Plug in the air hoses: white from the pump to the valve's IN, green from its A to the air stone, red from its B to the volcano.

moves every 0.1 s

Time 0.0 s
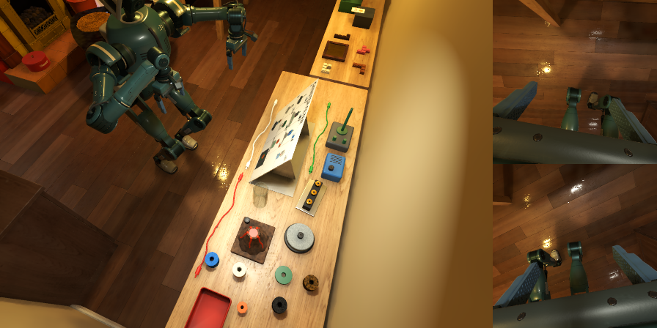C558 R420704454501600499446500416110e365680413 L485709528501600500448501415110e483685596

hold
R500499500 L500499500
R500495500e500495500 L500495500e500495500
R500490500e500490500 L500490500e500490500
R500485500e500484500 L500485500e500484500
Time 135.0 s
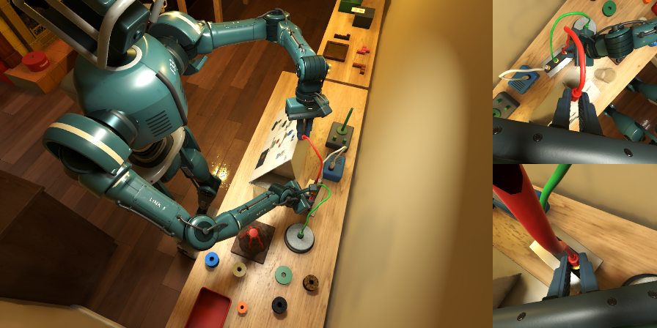C558 R557734357564573525534502406019e465664302 L539665376504597476401501486013e521625462

hold
hold
R500501499500500500506
hold
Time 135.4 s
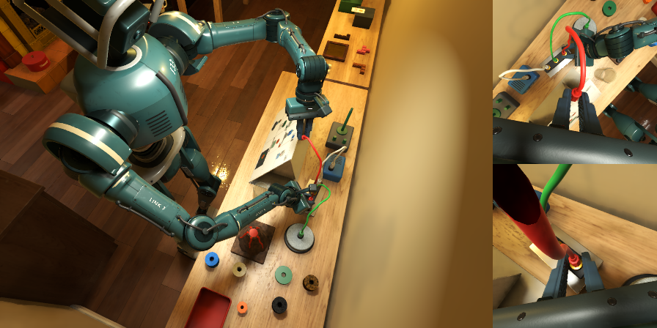C558 R557734357564573525534502406022e465664302 L539665376504597476401501486013e521625462

hold
hold
hold
R498498500
R497496499
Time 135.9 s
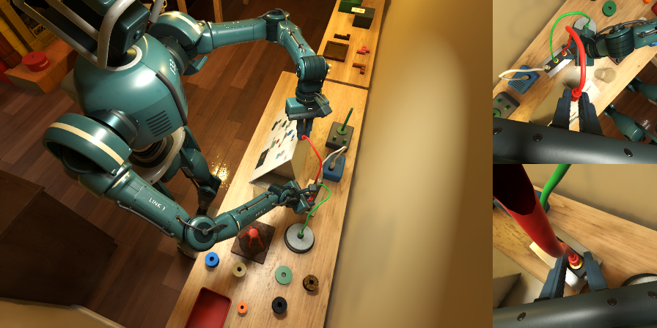C558 R557734357564573525534502406028e465664301 L539665376504597476401501485013e521625462

R494495497500500500504
R491494496
R487492495
R485490494
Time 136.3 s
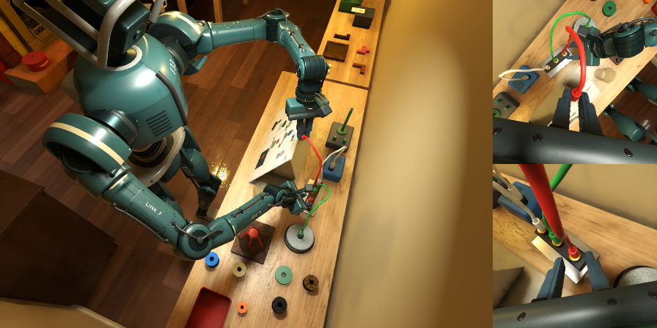C558 R553731355564573525534502406032e462664297 L539665376504597476401501486013e521625462

R483486494
R482481495
R482477495
R482475494500500500503e491489479
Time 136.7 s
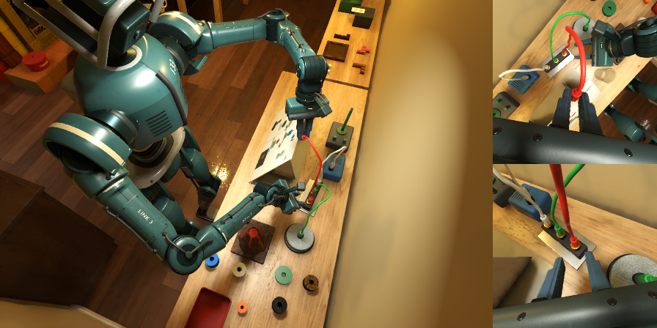C558 R545722352564573525534502406032e457662288 L539665376504597476401501486013e521625462

R482475493
R481476493500500500504
R481480492
R482484489500499500500
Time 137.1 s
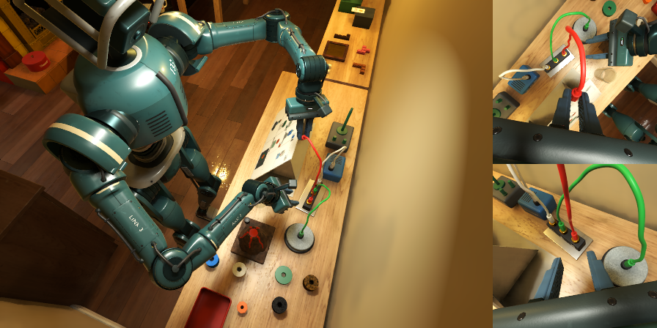C558 R538714350564573524534502406037e453658280 L539665376504597476401501486013e521625462

R482487486500498500500
R481487483500497500504
R480488480500496500500e480484478
R479489478500496500500
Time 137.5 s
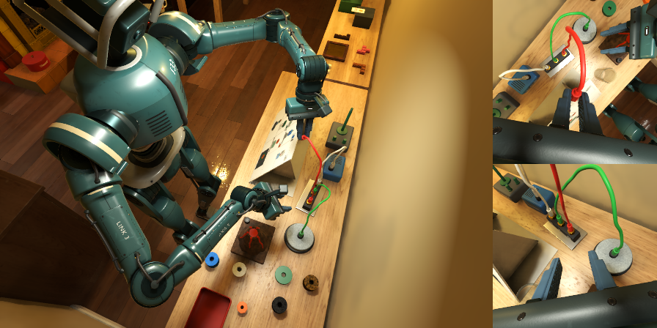C558 R529707341563573527538501408041e445653272 L539665376504597476401501486013e521625462

R479491476500497500500
R479493476500497500504
R480495476500497500500
R480497476500497500500
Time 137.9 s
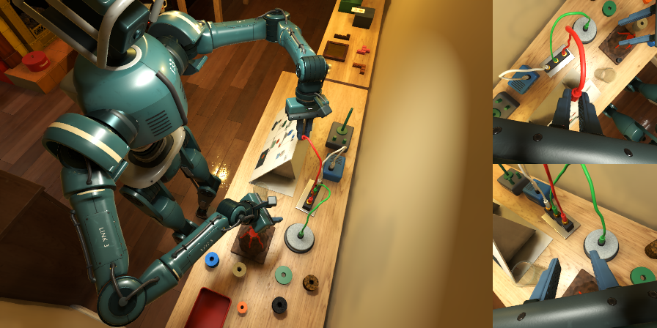C558 R520705332562572530542501409045e434647264 L539665376504597476401501486013e521625462

R481499476500497500500
R481500477500496500505
R482501477500496500500
R482501476500497500500
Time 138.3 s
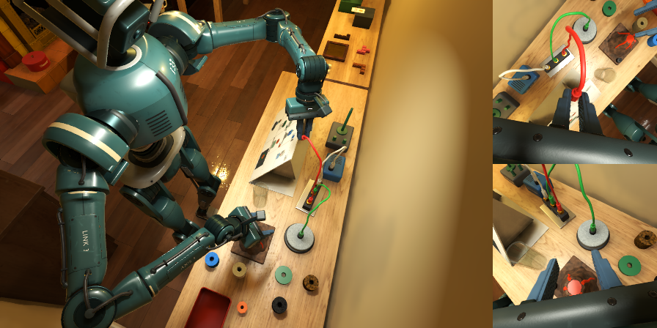C558 R512704323561572533546501411050e422642259 L539665376504597476401501485013e521625462

R481501476500497500500
R481502476500497500505e477483493
R482503476500497500500
R482503476500497500500
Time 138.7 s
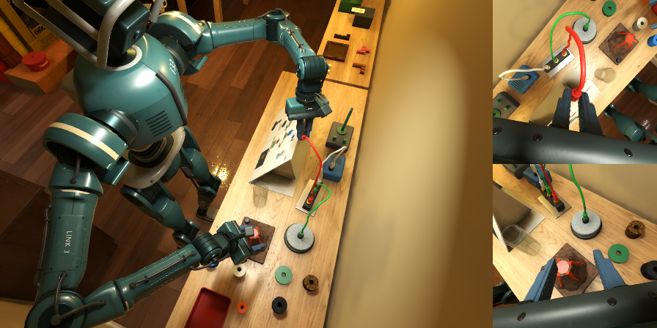C558 R503705312559572535551501414055e412635256 L539665376504597476401501485013e521625462

R482504476500497501500
R483504477500497500504
R486505479500497500500
R488505482
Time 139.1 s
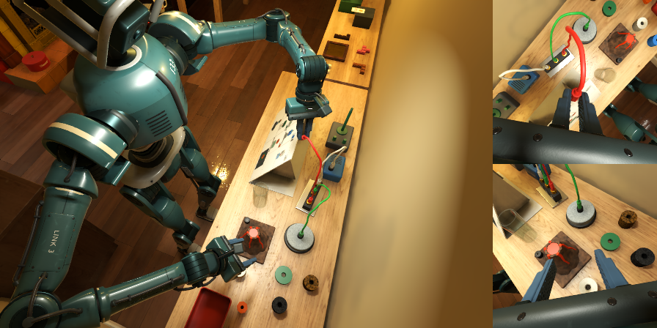C558 R497707303558572538554501416059e404631255 L539665376504597476401501485013e521625462

R490504486500498500500
R492503489
R495502492500499500500
R497502495
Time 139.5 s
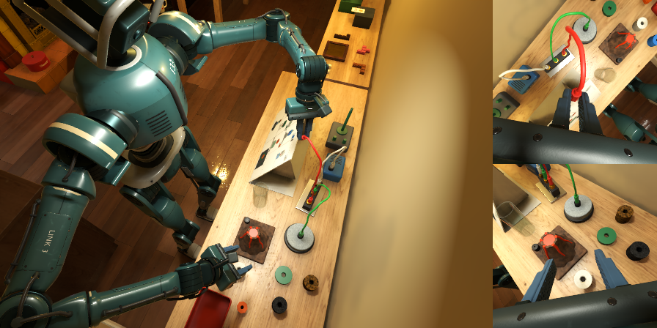C558 R494708299557572539555501417059e400631255 L539665376504597476401501485013e521625462

hold
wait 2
L500500499500499500500
L499500497
L498500495500498500500
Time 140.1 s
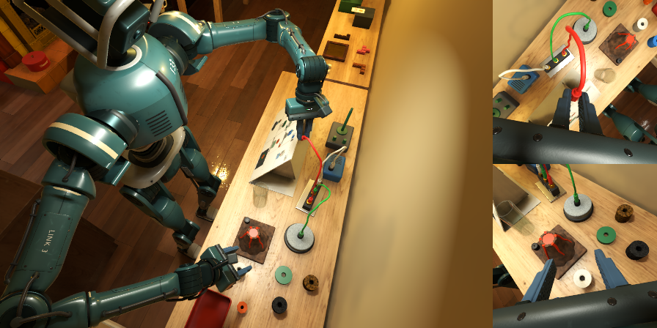C558 R494708298557572539555501417059e399631255 L539665376505597476401501485013e521625462

L497501492499498500500
L497501489499497499500
L496501487499496499500
L494502484498495500500
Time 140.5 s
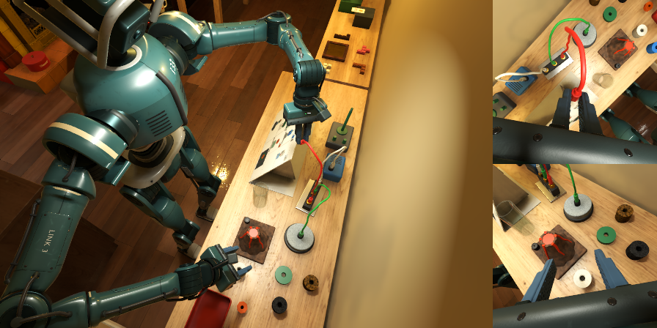C558 R494708298557572539555501417059e399631255 L537666371506597475402501480013e522625458

L494503482498494500500e503498488
L494504479498493499500
L493504477498492499500
L492507477498492499500
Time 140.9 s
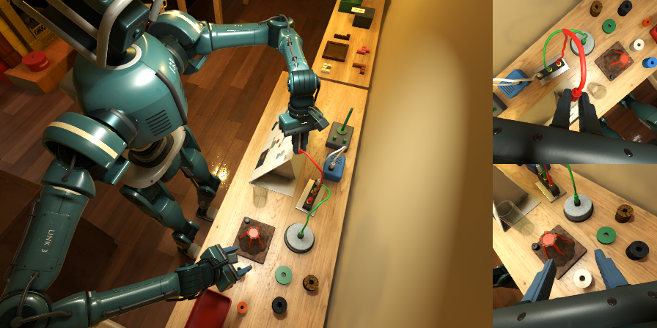C558 R494708298557572539555501417059e400630255 L535667364509596474404501472013e524625452

L492508477497492499500
L492509478497492499500
L492509479496492499500
L491511480496492498500
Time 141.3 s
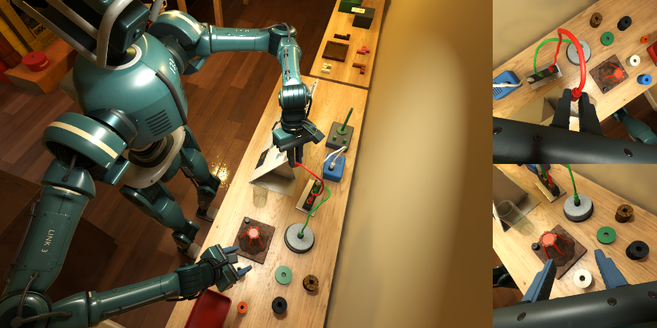C558 R494709298557572539555501417059e400630255 L531671354514595471409501459013e524627445

L490513480496492497500
L488515482496493497500
L487517483496493498500e500507487
L486519484496492498500
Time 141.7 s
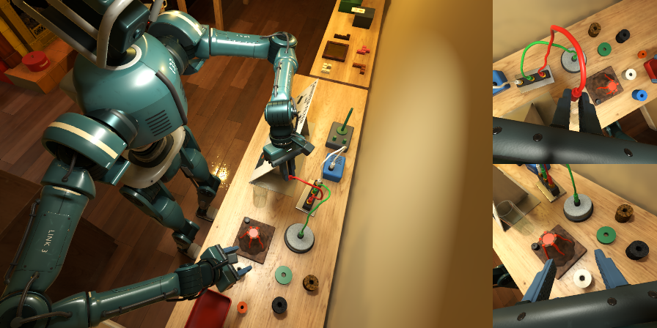C558 R494709298557572539555501417059e399631255 L527676347520593468413502451013e524631439

L487519485496492497500
L486519487496493497500
L486519489496493497500
L487520491496493497500
